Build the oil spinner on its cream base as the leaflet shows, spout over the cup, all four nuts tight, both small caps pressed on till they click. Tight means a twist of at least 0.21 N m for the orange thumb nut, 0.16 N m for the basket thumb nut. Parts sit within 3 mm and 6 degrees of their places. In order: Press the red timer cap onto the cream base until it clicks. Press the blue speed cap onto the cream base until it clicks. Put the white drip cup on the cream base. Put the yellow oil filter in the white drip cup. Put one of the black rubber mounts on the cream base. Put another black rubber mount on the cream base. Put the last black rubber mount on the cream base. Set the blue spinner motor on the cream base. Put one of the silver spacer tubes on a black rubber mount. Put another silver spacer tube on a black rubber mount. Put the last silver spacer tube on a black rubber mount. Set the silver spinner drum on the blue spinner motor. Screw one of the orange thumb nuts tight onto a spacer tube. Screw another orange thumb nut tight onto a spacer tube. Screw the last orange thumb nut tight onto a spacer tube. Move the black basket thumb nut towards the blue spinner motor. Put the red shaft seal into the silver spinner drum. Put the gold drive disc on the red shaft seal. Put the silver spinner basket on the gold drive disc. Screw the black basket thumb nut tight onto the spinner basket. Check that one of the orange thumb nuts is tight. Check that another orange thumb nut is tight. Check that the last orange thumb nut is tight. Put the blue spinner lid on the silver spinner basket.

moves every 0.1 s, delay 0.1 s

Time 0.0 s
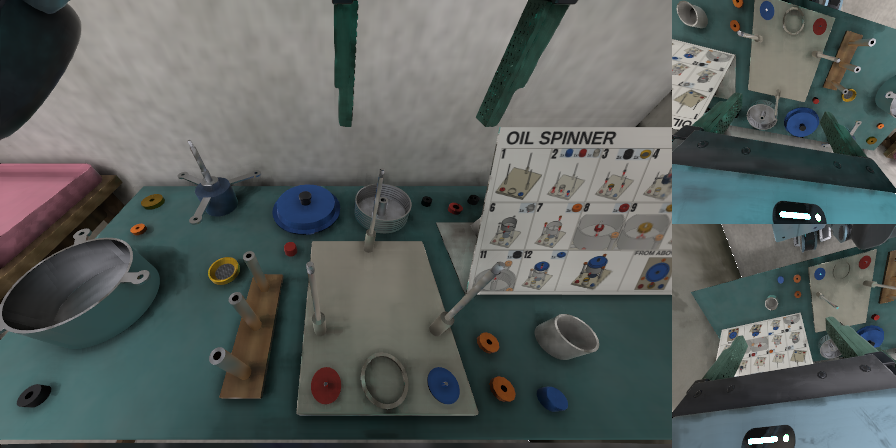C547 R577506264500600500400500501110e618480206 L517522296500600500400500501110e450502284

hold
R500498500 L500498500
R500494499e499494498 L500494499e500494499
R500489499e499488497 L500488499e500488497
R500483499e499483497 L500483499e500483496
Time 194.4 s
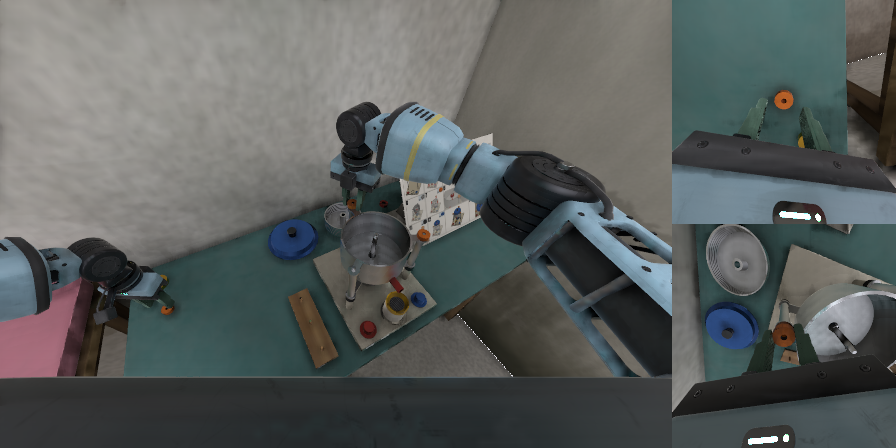C547 R512605358499600500579501439029e566551302 L383649311500600500400500505046e359550251

R502501500499553500500
R502501500499552500500
R502501500499552500500e500499500
R502501500499553499500
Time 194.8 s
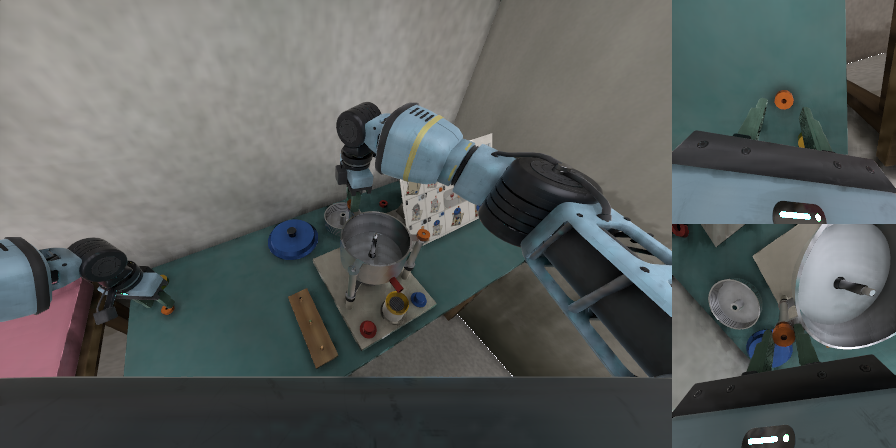C547 R512605359499600500513500401028e566551303 L383649311500600500400500505046e359550252

R502501499499553499500
R502501499499552500500
R502501499499552500500
R502501499499553500500e500500500
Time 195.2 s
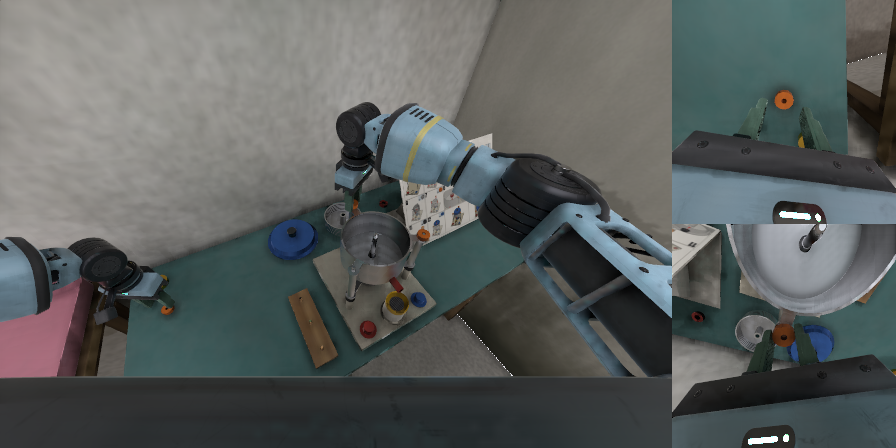C547 R512605359499600501439500421028e566552302 L383649311500600500400500505046e359550252

R502501499499552500500
R502501499499552500500
R502501499499552500500
R502501499499552500500e500501500
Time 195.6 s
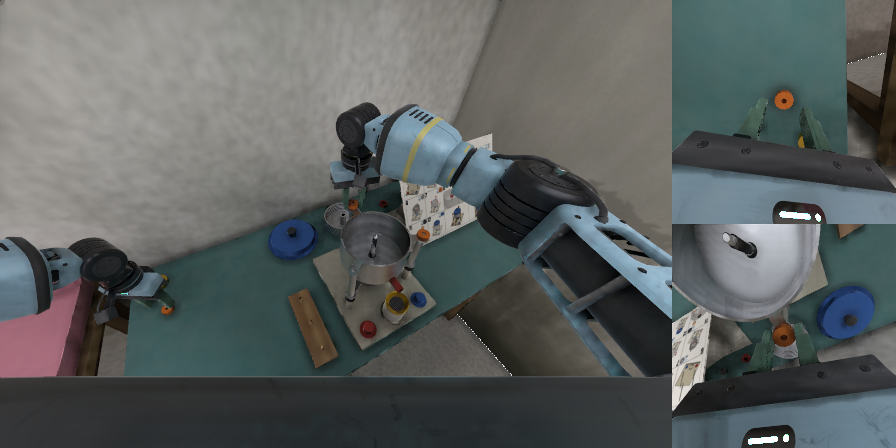C547 R512605359500600501401500487028e566553303 L383649311500600500400500505046e359550252

R502501499499553500500
R501501499499553501500
R501501499499552501500e501502500
R501501499499552500500
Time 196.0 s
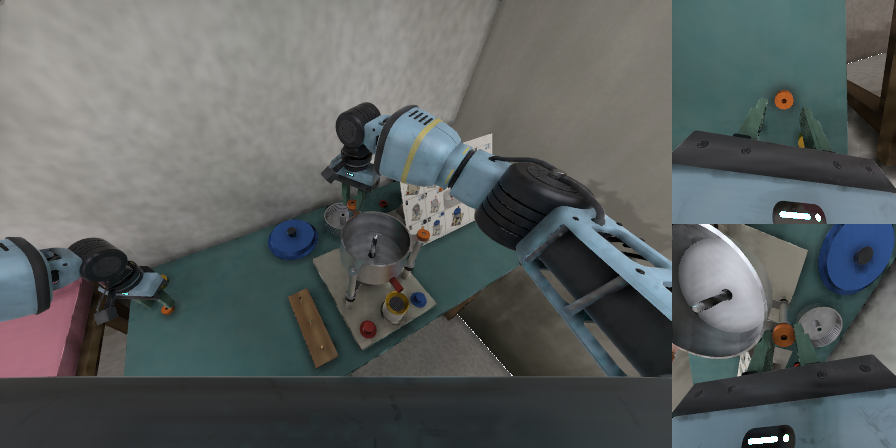C547 R512605359500600501421499561028e565553302 L383649311500600500400500505046e359550252

R501501499499553500500
R501501499500553500500
R501501499500552500500e501501500
R501501499499552500500
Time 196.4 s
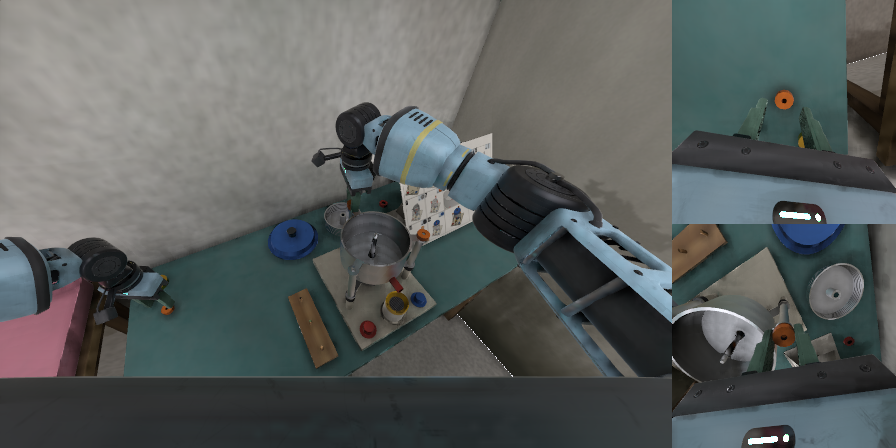C547 R512605359500600501488499599028e565555302 L383649311500600500400500505046e359550252

R501501499499545500515
R501501499500508500509
R501501499500468500500
R501500500500450500500e501495501
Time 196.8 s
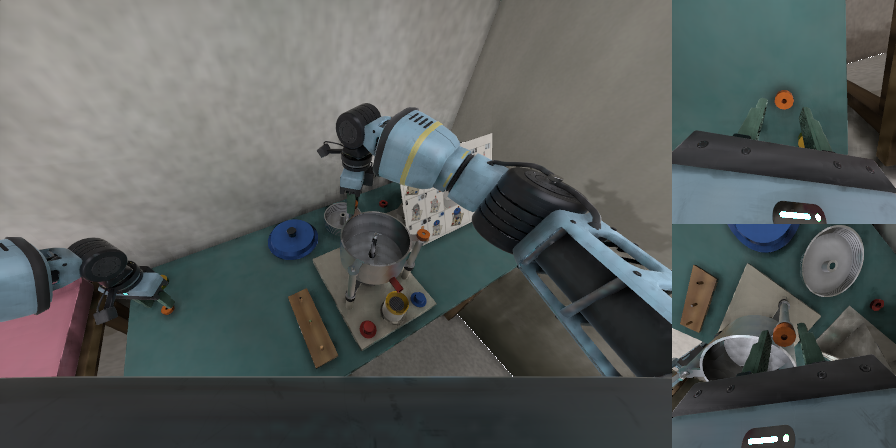C547 R512605358500600501520499598037e565555302 L383649311500600500400500505046e359550252

R500500500500446500500
R500499501500446500500
R499499500500446500500
R499499500500446500500e500496500
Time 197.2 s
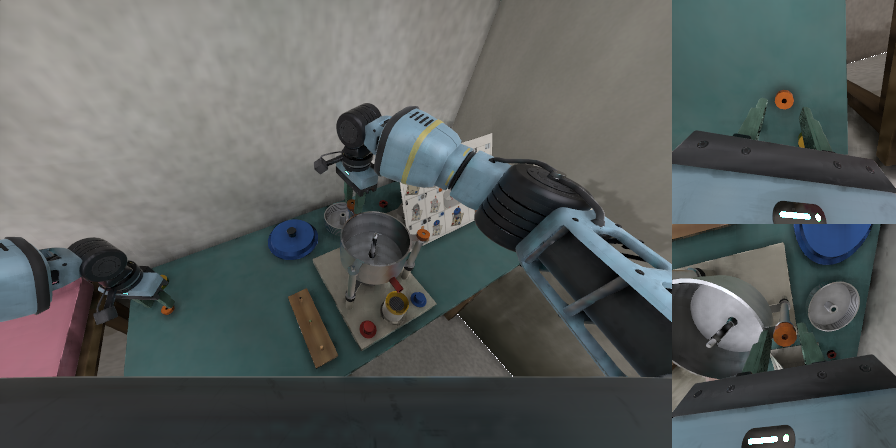C547 R512605358500600500442500582037e566554302 L383649311500600500400500505046e359550252

R500500500500446500500
R501500500500446500500
R500501500500446500500
R500500500500446500500e500496500
